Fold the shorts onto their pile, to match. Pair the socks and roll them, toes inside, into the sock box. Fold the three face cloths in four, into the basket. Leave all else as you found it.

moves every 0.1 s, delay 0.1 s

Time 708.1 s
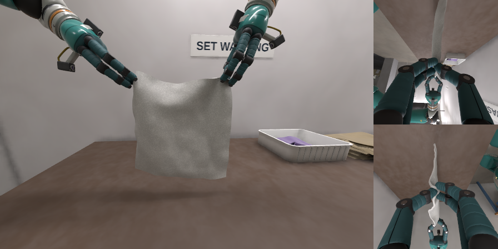C513 R526488331462593498505500400000t500494643i512507646m488507645e585420268 L467488328575567503495500600000t500506644i512496645m488493646e390448259 E496514

hold
hold
hold
hold
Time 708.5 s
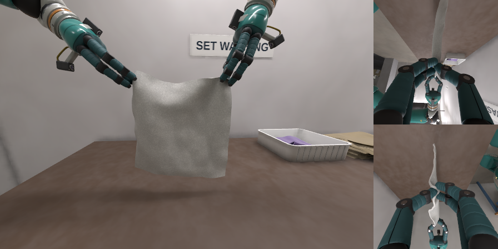C514 R526488331462593498505500400000t500494643i512507646m488507645e585420269 L467488328575567503495500600000t500506644i512496645m488493646e390448259 E496514

hold
hold
hold
hold
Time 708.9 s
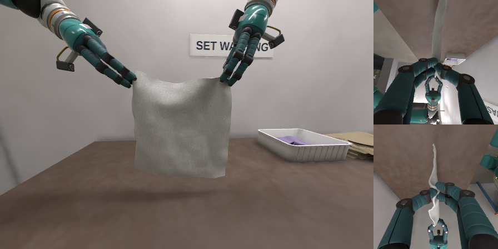C514 R526488331462593498505500400000t500494643i512507646m488507645e585420269 L467488328575567503495500600000t500506644i512496645m488493646e390448259 E496514

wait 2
L500501500
R501502500 L500503500
R502505500e505505502 L499506499
R503509500e506507503 L498511499
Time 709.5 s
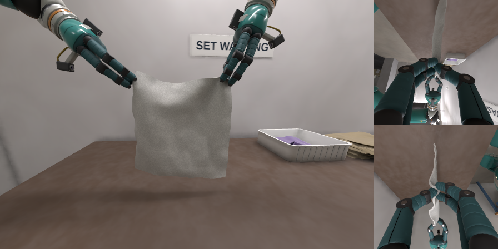C513 R526488331462593498505500400000t500494643i512507646m488507645e586421269 L467489328575567503495500600000t500506644i512496645m488493646e390449259 E496514

R503512500e507508503 L497515499
R502513499 L497517499
R503516499 L497520499
R503515499 L497518498
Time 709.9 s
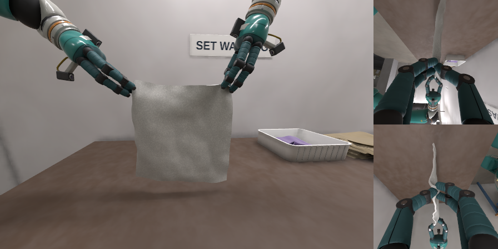C513 R528494331462593498505500400000t500494643i512507646m488507645e589424270 L466495328574567503495500600000t500506644i512496645m488493646e388452259 E496514

R503515498 L498517498
R502514496 L498516497
R501513494 L499515494
R500513491 L500514491
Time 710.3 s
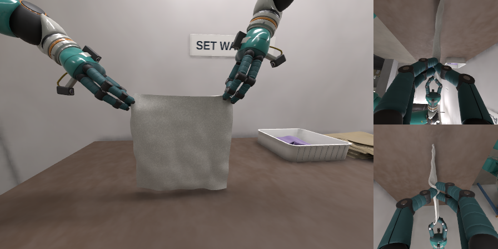C514 R529500329462593498505500400000t500494643i512507646m488507645e590425270 L465503327575567503495500600000t500506644i512496645m488493646e387455258 E496514

R500513489 L500513489
R501513487 L501512487e494498493
R501513485 L501513485
R501514485 L501513484
